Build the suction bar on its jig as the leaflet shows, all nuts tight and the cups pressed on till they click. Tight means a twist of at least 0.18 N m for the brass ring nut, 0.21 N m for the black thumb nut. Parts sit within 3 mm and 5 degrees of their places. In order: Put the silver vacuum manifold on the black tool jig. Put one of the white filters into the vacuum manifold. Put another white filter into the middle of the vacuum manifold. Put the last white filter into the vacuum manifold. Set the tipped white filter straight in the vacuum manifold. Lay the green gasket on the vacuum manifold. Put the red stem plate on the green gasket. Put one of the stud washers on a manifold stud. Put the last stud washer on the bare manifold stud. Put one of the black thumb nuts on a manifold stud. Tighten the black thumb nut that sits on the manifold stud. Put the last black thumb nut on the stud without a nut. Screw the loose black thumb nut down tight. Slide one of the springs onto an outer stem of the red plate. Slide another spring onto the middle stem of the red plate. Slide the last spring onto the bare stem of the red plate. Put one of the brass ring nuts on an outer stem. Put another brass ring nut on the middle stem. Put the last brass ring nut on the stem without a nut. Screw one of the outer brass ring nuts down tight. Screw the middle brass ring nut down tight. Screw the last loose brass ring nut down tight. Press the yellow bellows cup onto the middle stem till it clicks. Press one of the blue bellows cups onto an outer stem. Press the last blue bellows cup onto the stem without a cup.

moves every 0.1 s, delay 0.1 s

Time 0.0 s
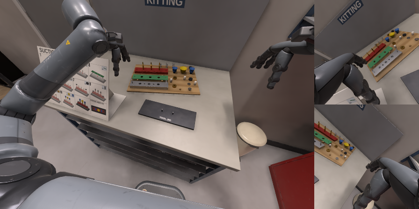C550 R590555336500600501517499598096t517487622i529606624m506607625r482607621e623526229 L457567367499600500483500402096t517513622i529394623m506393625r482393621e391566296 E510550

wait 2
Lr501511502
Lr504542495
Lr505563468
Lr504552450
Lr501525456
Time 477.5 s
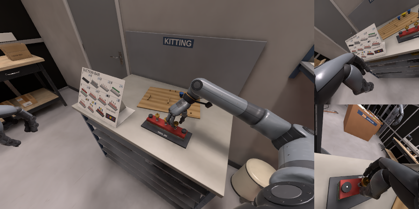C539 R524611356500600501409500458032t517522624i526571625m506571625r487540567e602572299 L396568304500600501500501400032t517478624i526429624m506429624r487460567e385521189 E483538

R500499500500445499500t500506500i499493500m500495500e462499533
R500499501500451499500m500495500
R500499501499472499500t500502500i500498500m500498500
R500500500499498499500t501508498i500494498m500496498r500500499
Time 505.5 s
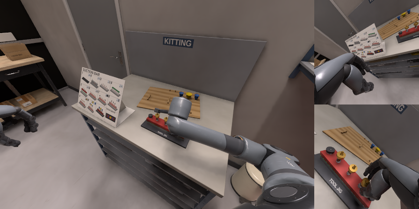C539 R523611356500600501532500595033t517521624i526572625m506571624r487540565e593592295 L395568304500600501500501400032t517478624i526429624m506429624r487460567e385521189 E483538

Rt500501500r500500502
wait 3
R501500500500499500500 L500500501
R501500500500484500500
R501501499500463500500
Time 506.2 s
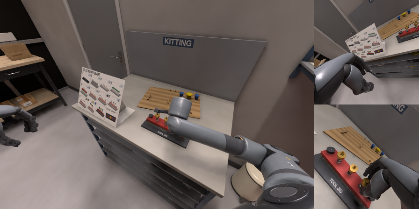C539 R523611356500600501532500595032t517522624i526571625m506571624r487540567e593592295 L395568304500600501500501400032t517478624i526429624m506429624r487460567e385521190 E483538

R501501498500449500500
R501500498500445501500
R501499499500445501500
R501499500500446501500
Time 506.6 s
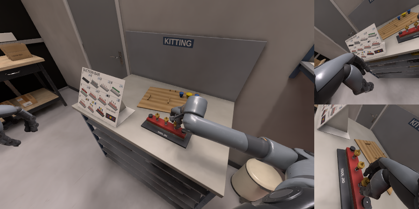C539 R523612356500600500466500594032t517522624i526571625m506571624r487540567e606583285 L395568304500600501500501400032t517478624i526429624m506429624r487460567e384521190 E483538

R500499500500447501500
R501500500500447501500 L500500500
R501499500500458501500
R500498500500478502500
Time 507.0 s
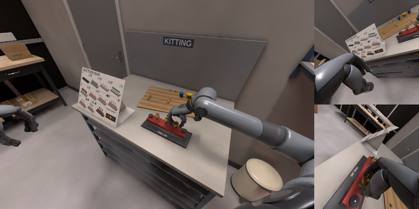C539 R523612356500600501406500534032t517522624i526571625m506571624r487540567e609574287 L396568304500600501500501400032t517478624i526429624m506429624r487460567e385521190 E483538

hold
R500499500
Rt500505500i500495500m500495500
Rt500511500i499490500m500490500
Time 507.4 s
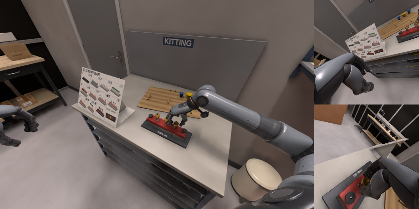C539 R523611355499600501403499522032t517522624i526571625m506571624r487540567e609574288 L396568304500600501500501400032t517478624i526429624m506429624r487460567e385521190 E483538

Rt501509498i500496499m500497499r500500499
Rt500501500i500499500m500499500r500500501
Rt501511497i500494498m500494498r500500499
Rt503526491i499485496m500486495r500500497
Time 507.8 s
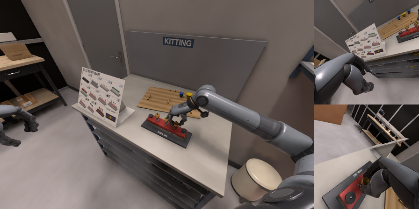C539 R523611355499600501403499523022t517528624i525566625m506567624r487540567e609574288 L396568304500600501500501400032t517478624i526429624m506429624r487460567e385521190 E483538

Rt505539482i498479493m500480491
Rt505540481i498480493m500480491r500500497
R500500500500510500500i498480492r500500497
R499500500500530499500t505538482i498481492e507500487
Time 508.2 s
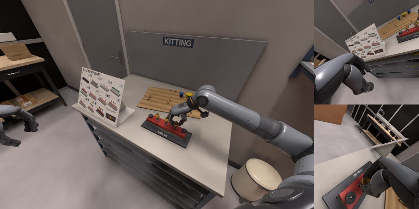C539 R523611355499600500403499525017t516530623i525563624m506564624r487540563e609574288 L396568304500600501500501400032t517478624i526429624m506429624r487460567e385521190 E483538

R499500501500547499500t506535484i499483493m500483492r500500497e503515483
R499500502500554500500t508532487i499485495m500484493r500500497
R500499503500556500500t512529489i499488496m500485494e491524499
R501499504501556500500t515527490i499490497r500501498
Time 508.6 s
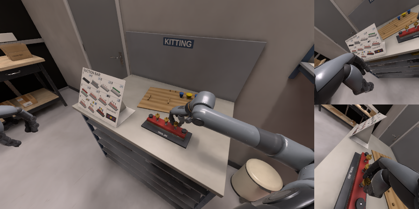C539 R523612356500600500440500580016t507531622i525562624m506565624r487540559e610579283 L396568304500600501500501400032t517478624i526429624m506429624r487460567e385521190 E483538

R500499502501548500500t516525491m500487494r500501498
R498498499501526500500t517523492i499488496m500494497
R494498498t515520494m500501500r500501499
R493498499t515519494m500503502 L497501498
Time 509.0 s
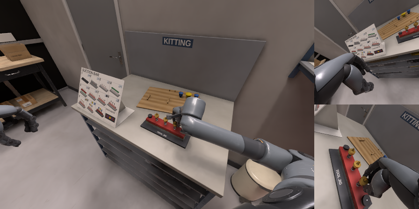C539 R524612356499600501491499600012t510532622i525565625m506556621r487541557e602587286 L395568304499600501500501400032t517478624i526429624m506429624r487460567e384521189 E483538

Ri499486496r500501499
R493499499t515520493i499486495 L497501499
R493499500 L497501500
Rt509520493
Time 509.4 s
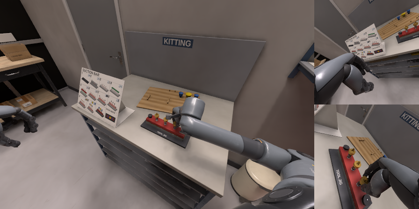C539 R523612356500600501491499600015t517530623i525565625m506559623r486542556e602587287 L395568303500600501500501400032t517478624i526429624m506429624r487460567e384521189 E483538

R494499500499508501500t508524492i499484495m500498500
R494499501499529501500t508526490i498483494m500498499
R494499501500538500500m500497499
R494499501500524499500t511526491m500497499 L498501501
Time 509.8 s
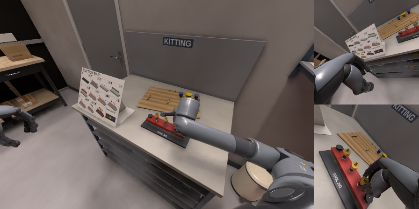C539 R523612356499600500518500598016t514530623i525565625m506560623r486542556e598590290 L395568304499600501500501400032t517478624i526429624m506429624r487460567e384521190 E483538

R496499502 L499501502
Rt516525491i499484495m500495498
hold
R496499501t510516496i499491497m500497499
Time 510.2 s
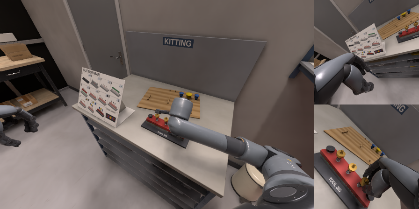C539 R523612356500600501530499595016t512530623i525565625m506560623r486542556e593593294 L395568304499600501500501400032t517478624i526429624m506429624r487460567e384521190 E483538

Rt501503499i500498499m500499500
R496499501500501501500t500499500i500501500m500501500
Rt500499500i500502500m500502500
Rt502499500i500502500m500503500
Rt502499500i500503500m500503500
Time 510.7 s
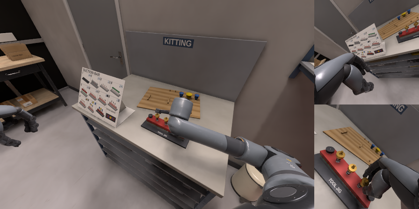C539 R523611356499600501531499595020t509527623i525566625m506562624r486542556e593593294 L395568304500600501500501400032t517478624i526429624m506429624r487460567e384521189 E483538

Rt504494500i501506500m500507500r500499503
Rt505495500i500504500m500508500r500498506
Rt505497501r500497507
Rm500502501r500499506
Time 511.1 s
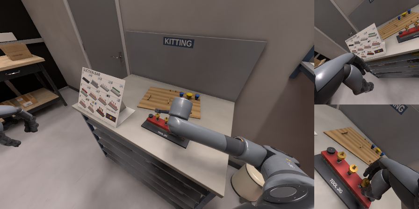C539 R523611356499600501531499595031t513522623i526571625m506569624r487541559e593593294 L395568304500600501500501400032t517478624i526429624m506429624r487460567e385521189 E483538

Rt502501500r500500505
hold
hold
hold
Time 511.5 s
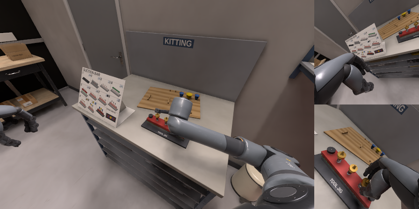C539 R523611356499600501531500595032t517522623i526571625m506571625r487540566e593593294 L395568304500600501500501400032t517478624i526429624m506429624r487460567e385521189 E483538

hold
R500500500500499500500
R500500500500495500500
R501501500500476500500
R501501499500456500500
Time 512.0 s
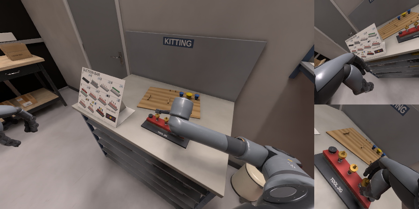C539 R523612356499600500523500597032t517522623i526571625m506571625r487540566e594593294 L395568304500600501500501400032t517478624i526429624m506429624r487460567e385521189 E483538

R501500498500447500500
R501499498500445500500
R501500499500445501500
R500500501500445501500
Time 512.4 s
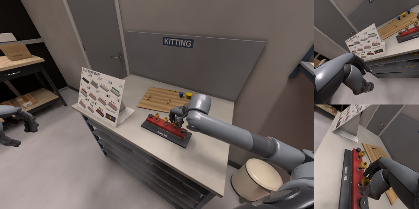C539 R523612356501600500448501585032t517522623i526571625m506571625r487540566e607583284 L395568304500600501500501400032t517478624i526429624m506429624r487460567e384521190 E483538

R500499501500446501500
R501498501500449501500
R500498500500467502500
R500499500500487502500
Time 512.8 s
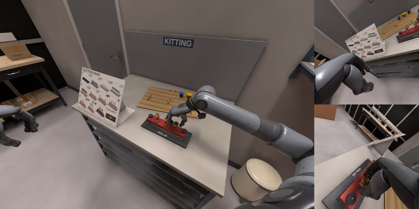C539 R523612356500600501404500526032t517522623i526571625m506571625r487540566e609575287 L395568304500600501500501400032t517478624i526429624m506429624r487460567e385521189 E483538

hold
Rt500501500i500497500m500497500
Rt500507500i499492500m500492500
Rt500511500i499494500
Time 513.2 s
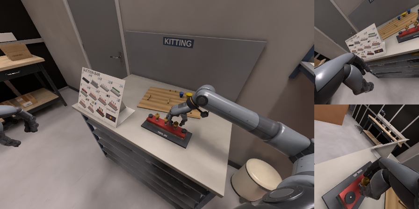C539 R523612356499600501402499521028t517524623i525568625m506568625r487540566e608575288 L395568304500600501500501400032t517478624i526429624m506429624r487460567e385521190 E483538

Ri499494500m500494500
Rt500499500i500498499m500498499
Rt501512496i499492498m500492497r500500499
R500500500t503527490i499485495m500485493r500500497
Rt505538482i498480492m500480490
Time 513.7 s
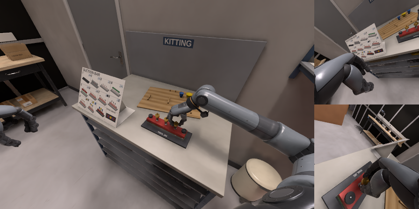C539 R523612356499600500402499521019t517528623i525563625m506565625r487540566e608575288 L395568304500600501500501400032t517478624i526429624m506429624r487460567e385521189 E483538

R500499500500503500500r500500497
R500500500500520499500t505538482i498480492m500479490r500500497
R500500501500540499500t505537483e510497484
R500500501500551500500t506535484i499482493m500480491r500500497
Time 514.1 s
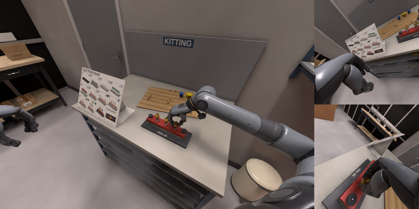C539 R523612355500600500413500549016t512530623i525561624m506564625r487540561e610574285 L395568304500600501500501400032t517478624i526429624m506429624r487460567e385521190 E483538

R500499502501553500500t509532486i499485494m500482492r500500497
R501499503501554500500t514527490i499489496m500484493
R502499505500555500500t517524492i499493498m500485494r500501498
R503499504500541500500t519522493i500495498m500485494r500501498
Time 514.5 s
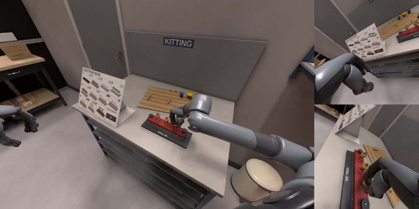C539 R522612355499600500464499593014t512531622i524556623m506567625r487540559e609579284 L396568304500600501500501400032t517478624i526429624m506429624r487460567e385521190 E483538

R504500502501519499500t506518494i500499500m500481492
Rt497512496i500496499m500483494r500501499
R507500498 L504498499
Rt494506498r500501499
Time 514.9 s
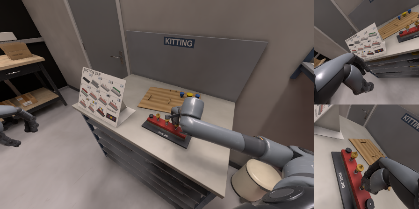C539 R522611356498600502489498599000t525545619i524555623m506562625r487542557e605584288 L396569304500600501500501400032t517478624i526429624m506429624r487460567e386521189 E483538

Rt496504499m500487495
Rt495500500i500497499m500491496r500500501
Rt493490503i500505500m500499498r500499505
Rt492480504i501512501m500507499r500499507
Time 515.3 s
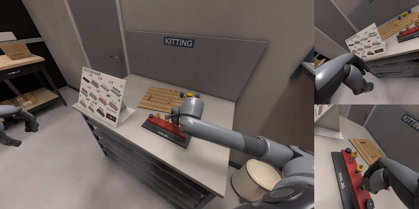C539 R522611356498600502489498599000t526545619i524557624m506562625r487542557e605584288 L396569304500600501500501400032t517478624i526429624m506429624r487460567e386521189 E483538

Rt492477505i501513501m500508500r500500507
Rt490475504i501510501m500508500r500499506
Rt489477503m500504500 L502499500
Rt494490500m500501500
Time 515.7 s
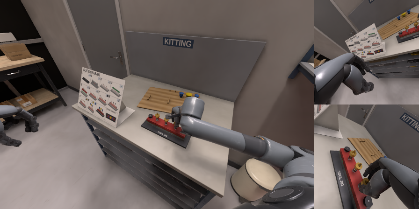C539 R523611356499600501490498599034t517520624i526571625m506572624r487541566e604584288 L396568304500600501500501400032t517478624i526429624m506429624r487460567e384521190 E483538

R498501500t499501500 L498500499
R496500500t502505500
Rt502505500 L499500498
Rt501503500
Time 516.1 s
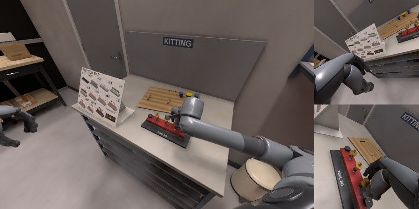C539 R522612356500600501490499599034t516521624i526571625m506571625r487540566e604584289 L395568303500600501500501400032t517478624i526429624m506429624r487460567e385521189 E483538

R501500500
L501500501
R501500499
hold
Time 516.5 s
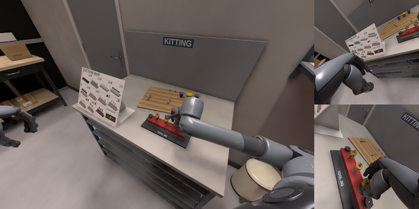C539 R522612356499600501490499599032t517522624i526571625m506571625r487540566e604584288 L395568303500600501500501400032t517478624i526429624m506429624r487460567e385521189 E483538

R501500500499499500500
R501500500499492500500 L501500501
R501500500500472500500
R501500499500454500500
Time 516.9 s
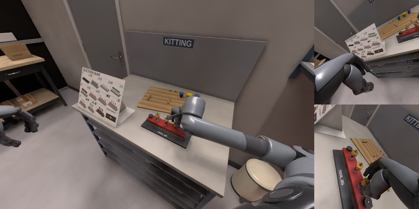C539 R523612356500600500479500598032t517522624i526571625m506571625r487540567e605583288 L396568304500600501500501400032t517478624i526429624m506429624r487460567e385521189 E483538

R502500499500447500500e516476489
R502500500500447501500
R501500501500448501500
R501499501500448501500e490499519
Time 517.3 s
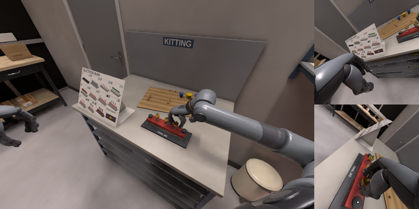C539 R523612356500600500417500555032t516522624i526571625m506571625r487540567e611574284 L395568304500600501500501400032t517478624i526429624m506429624r487460567e385521190 E483538

R501498500500446501500
R500498500499448501500
R499499500499467501500
hold
